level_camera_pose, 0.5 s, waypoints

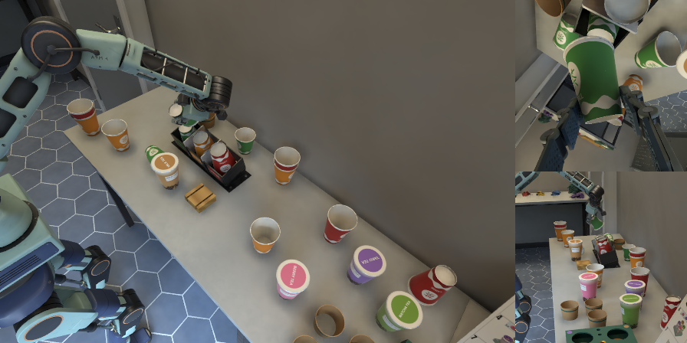R -225 658 780, -54 67 51, -7 57 -82, 53. Base. Camera 915, 5 78 63, 100 -6 0
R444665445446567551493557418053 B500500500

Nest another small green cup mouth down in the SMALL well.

R439671457439564547467533412053
